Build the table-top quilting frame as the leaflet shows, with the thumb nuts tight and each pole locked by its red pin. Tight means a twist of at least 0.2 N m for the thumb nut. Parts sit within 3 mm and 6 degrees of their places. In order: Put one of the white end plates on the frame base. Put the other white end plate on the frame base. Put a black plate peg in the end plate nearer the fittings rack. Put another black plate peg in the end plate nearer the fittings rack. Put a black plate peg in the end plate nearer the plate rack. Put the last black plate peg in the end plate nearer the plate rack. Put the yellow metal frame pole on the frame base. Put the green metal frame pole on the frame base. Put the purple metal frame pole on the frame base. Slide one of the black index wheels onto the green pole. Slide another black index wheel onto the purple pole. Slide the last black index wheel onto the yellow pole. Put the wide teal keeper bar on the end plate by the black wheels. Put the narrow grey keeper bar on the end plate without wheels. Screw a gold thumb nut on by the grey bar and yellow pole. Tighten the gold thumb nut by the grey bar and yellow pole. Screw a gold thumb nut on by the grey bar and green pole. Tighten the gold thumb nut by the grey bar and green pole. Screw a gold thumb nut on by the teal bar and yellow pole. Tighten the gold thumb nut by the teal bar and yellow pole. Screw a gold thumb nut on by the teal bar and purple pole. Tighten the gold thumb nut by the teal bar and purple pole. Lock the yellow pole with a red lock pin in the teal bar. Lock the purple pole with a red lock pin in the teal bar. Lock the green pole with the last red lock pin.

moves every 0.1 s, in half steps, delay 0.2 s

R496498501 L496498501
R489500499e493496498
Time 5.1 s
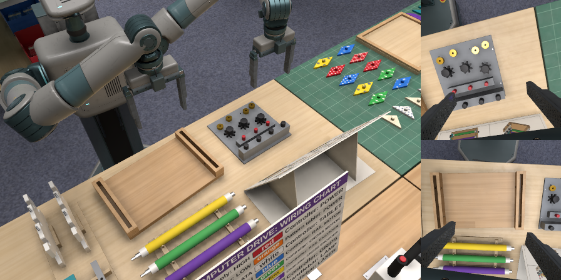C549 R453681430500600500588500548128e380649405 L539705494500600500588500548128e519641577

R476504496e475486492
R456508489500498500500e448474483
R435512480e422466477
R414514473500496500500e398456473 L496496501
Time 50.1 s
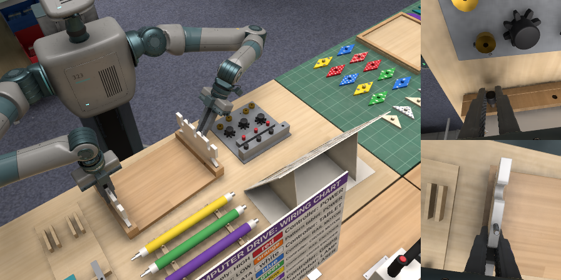C549 R405741401500600500579501562012e323677381 L474754474455582465561500421016e531719575

L486498493
L486498493
hold
hold
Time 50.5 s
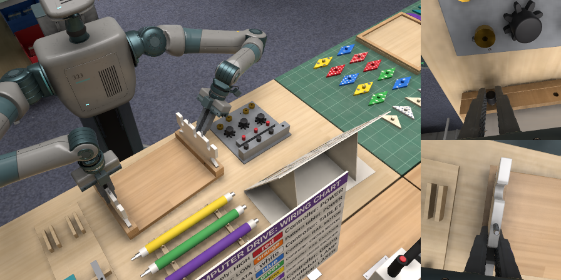C549 R405741401500600500579500562012e323677381 L472754472455582465562500421016e531721573

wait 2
L496498501
L494496500
L491496496
L490498494
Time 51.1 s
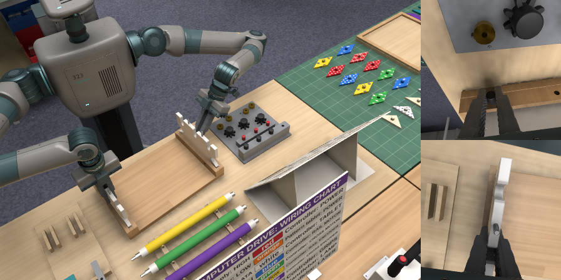C549 R405741401500600500579500562012e323677381 L471754472455582465562500421016e531723571

L490498494
L493496496
L495496497
hold
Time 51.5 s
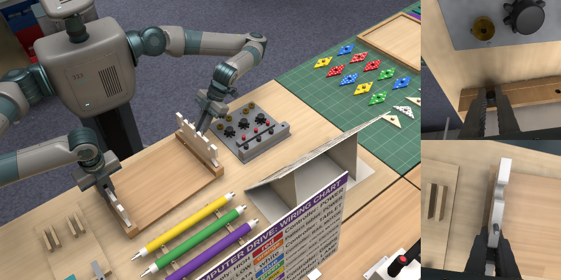C549 R405741401500600500579500562012e323677381 L470754471455582465562500421016e531724569

hold
L496496499
L498498501
L501498502
hold
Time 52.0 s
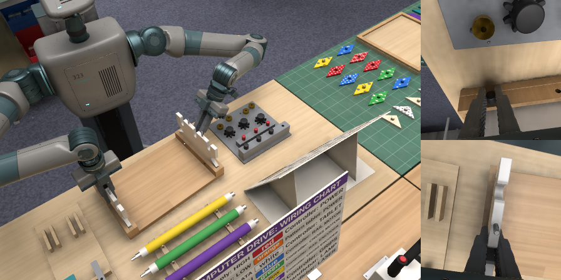C549 R405741401500600499579501562012e323677381 L470754471455582465562500421016e531725568

L502498501
hold
L501498502
hold
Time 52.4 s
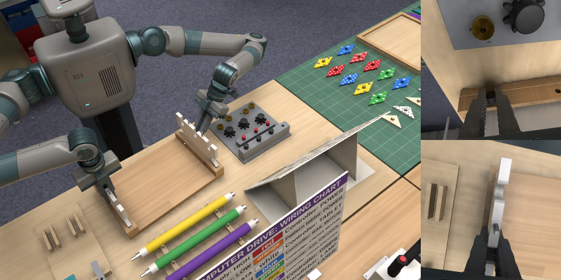C549 R405741401500600500579500562012e323677381 L470754471455582465561500421016e531724569

hold
L501498504
L503498505
hold
hold
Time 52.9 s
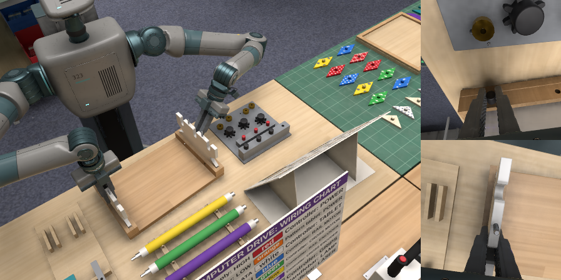C549 R405741401500600500579500562012e323677381 L470754471455582465561500421016e531724570

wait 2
L498498501
L496498499
L495498497
L493498496
L493496496
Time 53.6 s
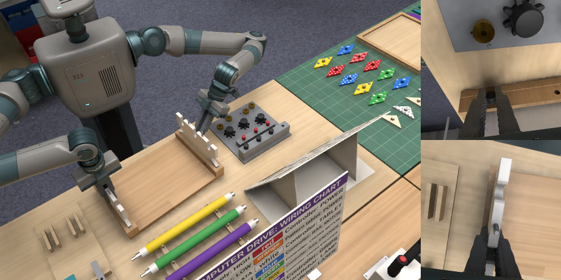C549 R405741401500600500579500562012e323677381 L471754471455582465561500421016e531723570

L493496496
L493496496
L490496494
hold
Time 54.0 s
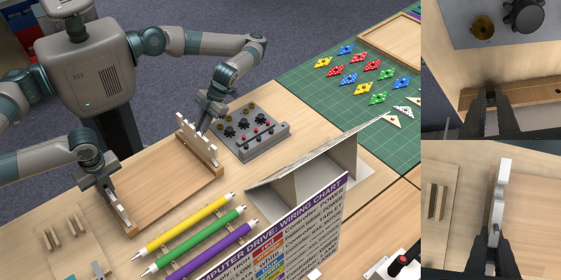C549 R405741401500600500579500562012e323677381 L470754471455582465561500421016e531725569

hold
hold
L493498496
L495498497
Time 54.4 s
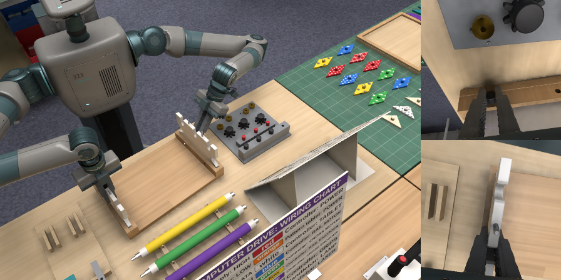C549 R405741401499600499579501562012e323677381 L470754471455583466562500421016e531725568

L498498499
L498498501
L501498502
L501498504
R497498503
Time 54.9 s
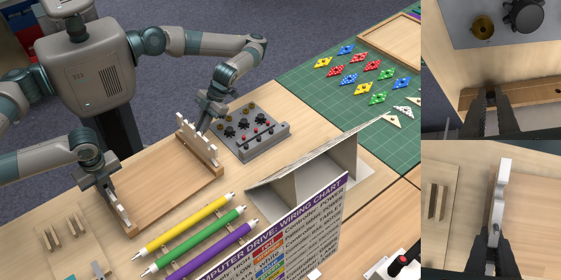C549 R405741401500600499579501562012e323677381 L470754471455582465561500421016e531725569

hold
L501498502
hold
hold
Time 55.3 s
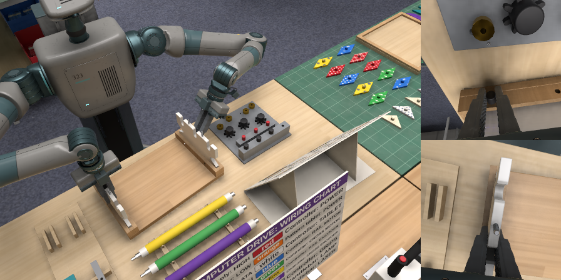C549 R405741401500600500579500562012e323677381 L470754471455582465561500421016e531724570

L496498499
L493498498
L491498496
L491498496
L491498496
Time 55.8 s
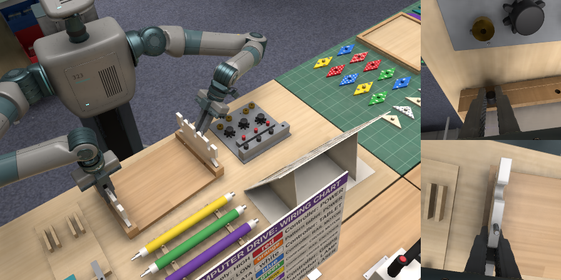C549 R405741401500600500579500562012e323677381 L470754471455582465561500421016e531724569

L488498493
L485496491
hold
L485496489
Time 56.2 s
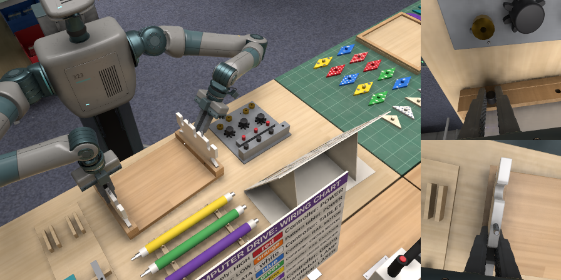C549 R405741401500600499579501562012e323677381 L470754471455582465562500421016e531725568

hold
hold
hold
L488498493
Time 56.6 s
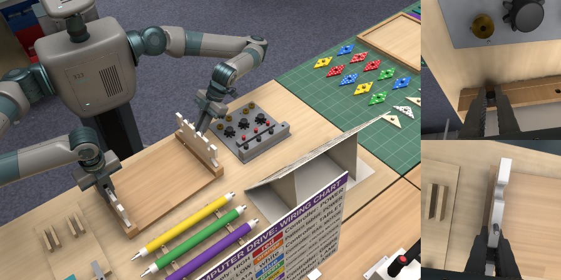C549 R405741401499600499579502562012e323676381 L469754470456583466562500421016e531726567

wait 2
L491498496
L493498498
L496498499
L498498501
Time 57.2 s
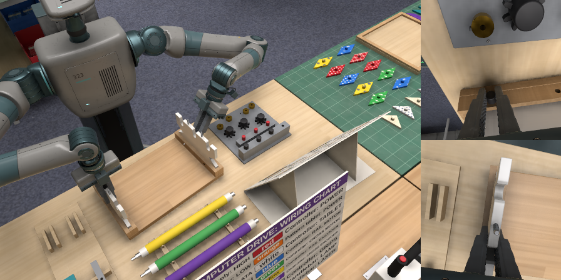C549 R405741401499600499579502562012e323676381 L469754470455583465562500421016e531726567

hold
hold
hold
L496498501500498500516
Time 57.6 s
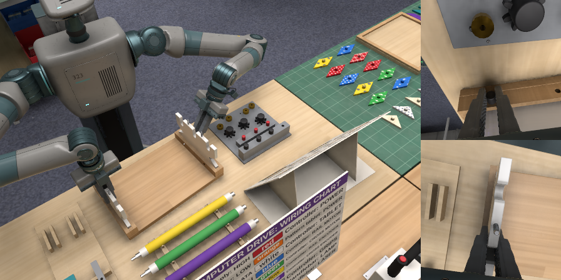C549 R405741401500600499579501562012e323677381 L469754470455582465561500421016e531725568

hold
hold
hold
hold
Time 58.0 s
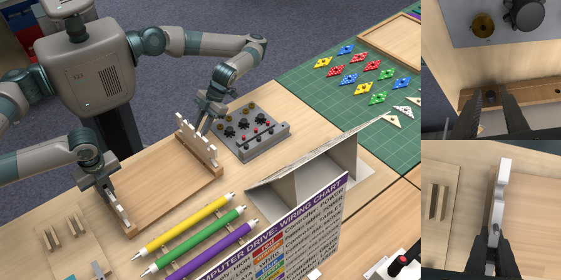C549 R405741401499600499579501562012e323676381 L469754470455582465562500421032e531725568

hold
L503486503
L508470508
L519450516499502498500
L526438522499504498500
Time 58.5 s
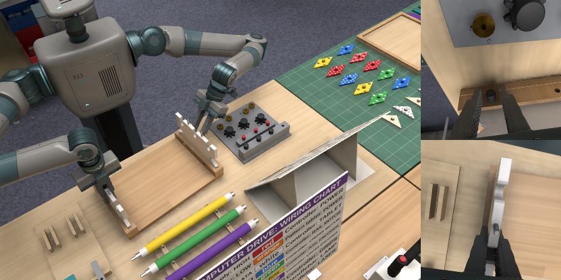C549 R405741401499600499579501562012e323676381 L470753470455582465562500422032e531725568

L535436522502508491500
L542442518504514484500
L549454512505522478500
L553466507508526473500
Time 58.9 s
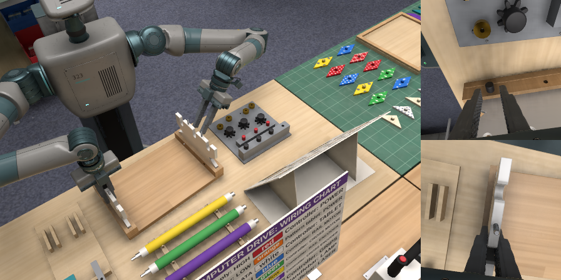C549 R405741401499600499579501562012e323676381 L474744473457584466560499420032e532718570

L555472504507528469500
L556476502508530467500
L557476504508530467500e512484433
L557478504508530467500e512470443
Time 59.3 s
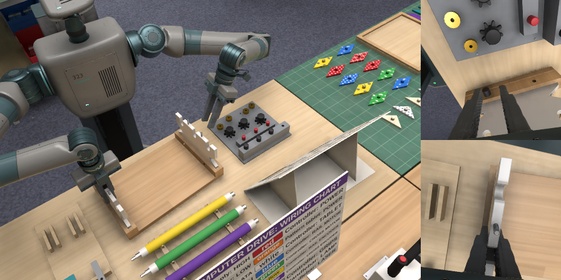C549 R405741401499600499579501562012e323676381 L483738474465590475547494412032e534717562

L557476506507530465500e511458456
L557476504507530465500e510456460
L559474503508530467500e507454465
L559476503508530467500e507456469
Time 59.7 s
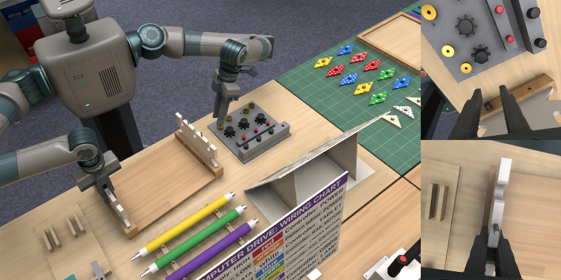C549 R405741401499600499579501562012e323677381 L493734475480597484529491405032e537713553

L559474503508530467500e506456476
L559476503507530465500e505460478
L559476503507528465500e505454486
L559476503506528467500e503448495
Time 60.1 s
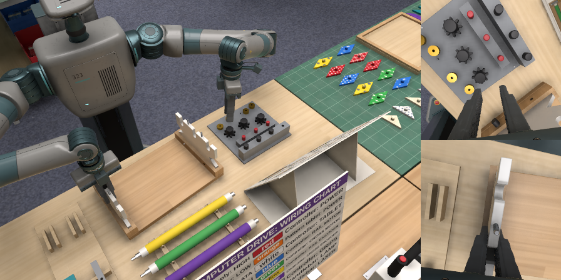C549 R405741401499600499579501562012e323676381 L503731475496600491510492401032e538705548

L558474501506528467500e502442501
L558472499506530467500e501444504
Re500504500 L554474492502530467500e500452506
L552480486498530468500e499462513
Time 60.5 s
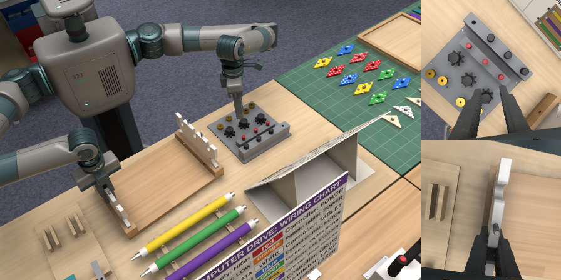C549 R405741401499600499579501562012e323676381 L513727475514599494493495400032e538697548

L553482480491528467500
L555482473486528469500e497486528
Re500502500 L552484470482528470500
L550486469480528470500
